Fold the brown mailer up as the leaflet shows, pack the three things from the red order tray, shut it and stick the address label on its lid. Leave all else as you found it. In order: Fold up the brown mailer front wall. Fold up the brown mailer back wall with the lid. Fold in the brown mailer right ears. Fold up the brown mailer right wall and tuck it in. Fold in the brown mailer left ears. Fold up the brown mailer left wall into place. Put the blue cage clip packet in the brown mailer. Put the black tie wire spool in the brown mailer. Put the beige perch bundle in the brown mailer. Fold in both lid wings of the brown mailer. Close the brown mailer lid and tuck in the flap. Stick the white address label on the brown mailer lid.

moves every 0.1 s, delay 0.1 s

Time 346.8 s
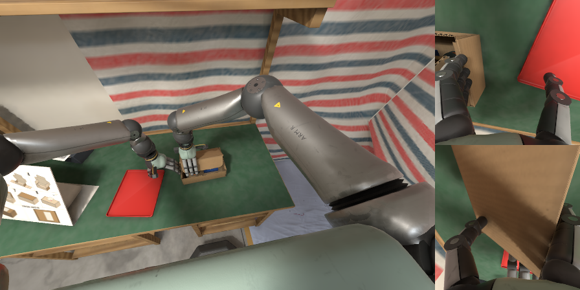C550 R466656357496599513522514403103t500456646i523577645m500577645r477578646e529546326 L434663342511599503403511479126t500573645i523428646m500428646r477428647e387555289 E490550

R502503497496500499500
R502504497495500499500 Li500503502m500503502
R502504497495500499500
R502505498495500499500
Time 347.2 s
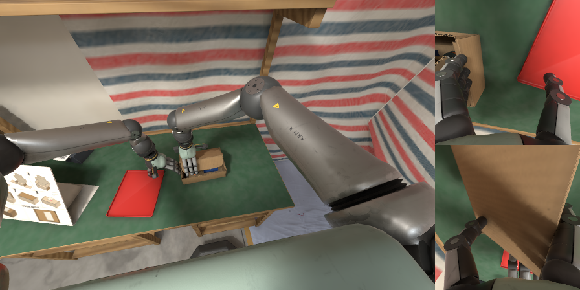C550 R465656357497599511522511403103t500456646i523577645m500577645r477578646e528546327 L434663342511599503403511479126t500573645i523428647m500428647r477428646e387555289 E490550

R502505498494500498500 Lm500503501
R502506498494500498500 Li500503501r500499500
R502507498494500499500 Lm500502501
R502508497493500499500
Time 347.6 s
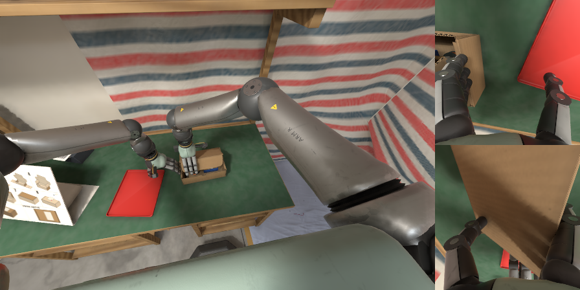C550 R465656358497600508522509403103t500456646i523577645m500577645r477578645e527547327 L434663343511599503403511479126t500573645i523428647m500428647r477428646e387555290 E490550

R502509497493500498500i500498501
R502509497493500498500i500497501 Lr500501500
R502510497493500498500
hold
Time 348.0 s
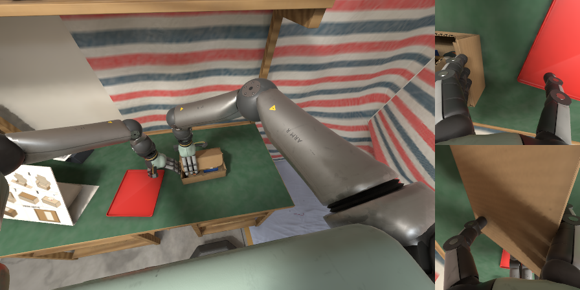C550 R465656358498600506522506403104t500455645i523577645m500577645r477578645e526547326 L434663343511599503403511479126t500573645i523428647m500428647r477428647e387555290 E490550

hold
R503508496497500499500 Li500502501
R503505495501500500500
R503503495503500500500
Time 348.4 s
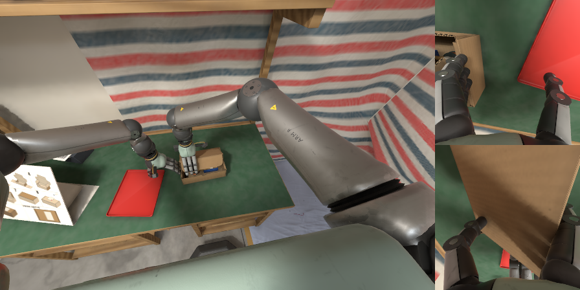C550 R465656357497599510522510403103t500456646i523577645m500577645r477578646e528546327 L434663342511599502403511479126t500573645i523428647m500428647r477428646e387555290 E490550

R503500494504500501500
R503497494506500501500 Lm500503501
R503495493506500501500i500497501m500497501r500496502
R503495492503500501500t500508499i500497501m500499500r500495502 Li500503501
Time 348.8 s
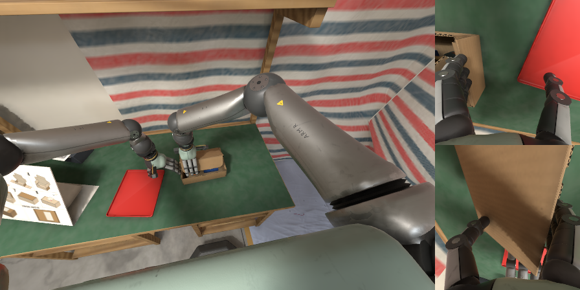C550 R466655356495598519522520404096t500462646i523576645m500576645r477576646e531544327 L434663342511599502403512479126t500573645i523427647m500427647r477428646e387555289 E490550

R503495492501500500500i500497501 Li500504501
R503495492
R503495491t500505500r500497501 Lm500503501
R503495491498500500500
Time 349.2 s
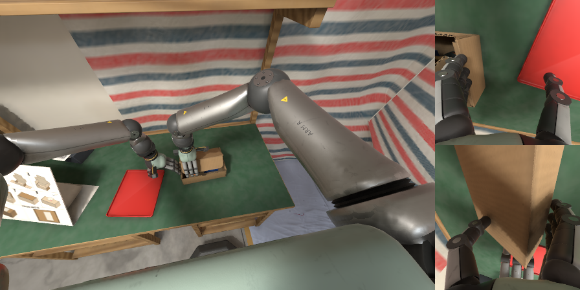C550 R467653353495598521522521405095t500462646i523575646m500575645r477575647e532542327 L434663342511599502403511479126t500573645i523428647m500428647r477428646e387555289 E490550

R503496491497500500500
R503496492495500499500
R503495492494500499500 Lm500503501
R502494493494500499500
